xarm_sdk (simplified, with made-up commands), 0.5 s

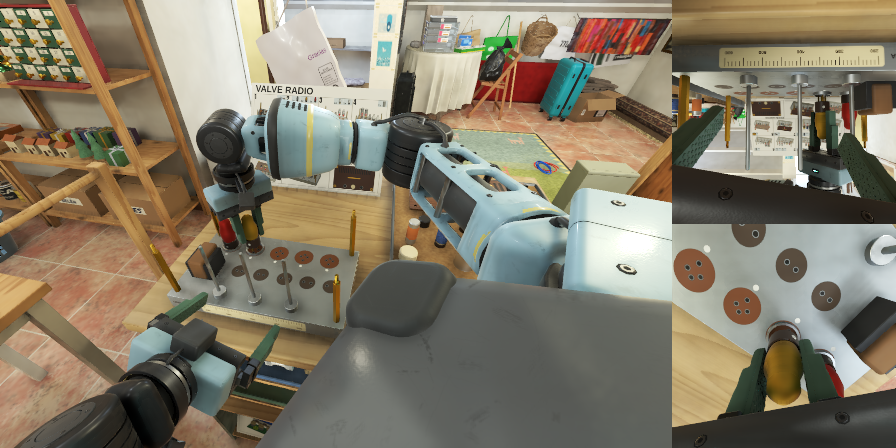R 560 -325 931, 0 0 -100, 26 97 0, 30. L 411 -170 955, 33 -83 -45, 94 26 20, 110. Base. Head -55 40. Camera 162 -70 1321, 44 -63 -64, -82 -57 0
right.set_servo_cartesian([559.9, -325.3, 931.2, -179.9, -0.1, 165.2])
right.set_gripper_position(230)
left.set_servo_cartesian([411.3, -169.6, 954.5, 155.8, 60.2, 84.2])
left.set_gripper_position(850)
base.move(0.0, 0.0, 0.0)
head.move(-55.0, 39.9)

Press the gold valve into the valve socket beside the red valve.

right.set_servo_cartesian([560.4, -324.8, 925.5, -179.9, -0.1, 165.2])
right.set_gripper_position(185)
base.move(0.1, 0.1, 0.0)
head.move(-54.9, 39.9)
